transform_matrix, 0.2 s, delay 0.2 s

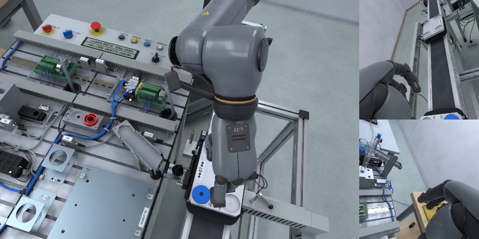R 606 3 1234, 0 0 -100, 100 0 0, 96, tips 17 -13 122, 29 106 124, 6 107 125, -18 107 121. L 552 794 1077, 0 -1 -100, -34 -94 1, 29, tips 17 -15 110, 27 -77 110, 6 -44 73, -13 -40 65. Camera 710 878 1514, -31 -42 -85, -87 49 8
right matrix: -0.001 1.000 0.000 0.606 1.000 0.001 0.000 0.003 0.000 0.000 -1.000 1.234; gripper: 0.096; thumb: 0.017 -0.013 0.122; index: 0.029 0.106 0.124; middle: 0.006 0.107 0.125; ring: -0.018 0.107 0.121
left matrix: 0.939 -0.345 -0.004 0.552 -0.345 -0.939 -0.010 0.794 0.000 0.011 -1.000 1.077; gripper: 0.029; thumb: 0.017 -0.015 0.110; index: 0.027 -0.077 0.110; middle: 0.006 -0.044 0.073; ring: -0.013 -0.040 0.065

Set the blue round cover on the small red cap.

right matrix: -0.002 1.000 -0.001 0.606 1.000 0.002 0.000 0.003 0.000 -0.001 -1.000 1.232
left matrix: 0.939 -0.344 -0.005 0.552 -0.344 -0.939 -0.006 0.795 -0.002 0.008 -1.000 1.074; thumb: 0.017 -0.016 0.109; index: 0.027 -0.077 0.109; middle: 0.006 -0.044 0.075; ring: -0.013 -0.040 0.067
